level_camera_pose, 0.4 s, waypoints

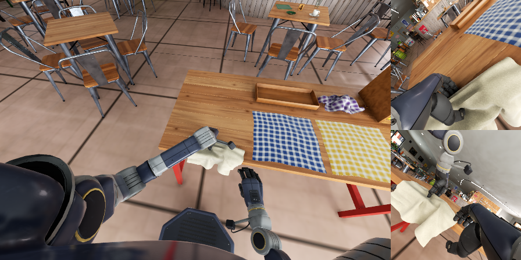R 200 648 199, 0 76 65, 0 -65 76, 50, tips 15 14 124, 21 79 125, 4 79 125, -13 80 121, -27 81 109. L 83 647 376, -1 100 -2, -34 -2 -94, 44, tips 16 -20 124, 21 -78 125, 4 -78 125, -13 -77 121, -28 -79 109. Base. Head 12 54. Camera 661, 0 81 58, 100 0 0
R550662300500576565500435576050t500500500i500500500m500500500r500500500l500500500 L521662344499600498466498406044t500500500i500500500m500500500r500500500l500500500 B500500500 E500500

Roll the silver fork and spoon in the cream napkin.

Rr500499500 L521662345499600497466497406000t502472492i500517498m500512499r500509500l500509500 E499500
